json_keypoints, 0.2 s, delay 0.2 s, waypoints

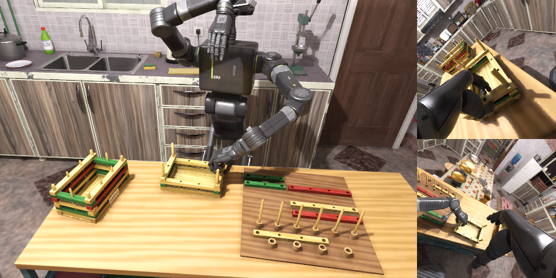R 367 49 502, 0 0 -100, 100 0 0, 96, tips 15 -12 123, 21 106 124, 4 106 125, -13 107 122, -28 104 102. L 549 97 71, 0 -10 -100, -7 99 -10, 26, tips 15 -25 124, 24 -66 126, 6 -66 126, -10 -43 56, -22 -42 51. Base. Camera 1446 273 806, -82 -21 -54, -26 97 2
{"right": {"points": [367.9, 48.8, 622.3, 309.5, 48.9, 502.5, 425.5, 49.0, 502.1], "thumb": [15.0, -12.0, 123.1], "index": [21.1, 105.7, 124.2], "middle": [4.0, 106.2, 125.3], "ring": [-12.5, 106.7, 121.6], "little": [-28.1, 104.4, 102.2]}, "left": {"points": [548.9, 108.8, 190.0, 547.8, 119.7, 68.4, 550.9, 74.4, 72.9], "thumb": [14.8, -25.4, 124.3], "index": [23.6, -66.1, 125.8], "middle": [6.0, -66.0, 125.7], "ring": [-10.4, -42.9, 55.8], "little": [-22.1, -41.9, 50.8]}, "base": [0.0, 0.0, 0.000]}

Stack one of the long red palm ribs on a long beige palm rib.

{"right": {"points": [367.3, 49.3, 622.5, 309.2, 49.1, 502.6, 425.2, 49.2, 502.4], "thumb": [14.9, -11.9, 123.1]}, "left": {"points": [546.8, 108.6, 192.0, 547.0, 123.7, 69.9, 551.1, 69.9, 75.3], "thumb": [14.9, -21.6, 124.3], "index": [23.6, -71.4, 125.8], "middle": [6.0, -71.3, 125.7], "ring": [-10.4, -40.4, 63.6], "little": [-21.2, -39.8, 56.7]}, "base": [0.3, -0.1, 0.000]}
